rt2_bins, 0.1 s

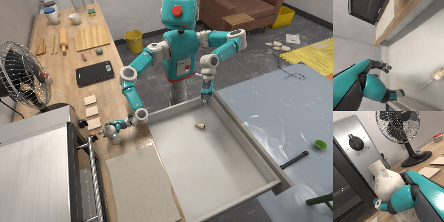R 407 -493 989, 70 -71 -5, -71 -70 7, 34, tips 11 7 81, 14 62 84, 3 41 82, -8 49 80, -18 53 72. L 401 -39 994, 17 17 -97, -71 70 -1, 42, tips 10 -5 82, 15 -57 83, 4 -57 82, -7 -27 44, -14 -26 39. Camera 857 -378 1588, -61 19 -77, 37 93 -6

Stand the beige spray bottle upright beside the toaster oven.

0 129 127 126 128 128 128 180 128 128 128 128 128 128 128 128 128 128 128 128 128 128 128 128 128 128 128 128 128 84 128 128 128 128 128 128 128 128 128 128 128 128 128 128 128
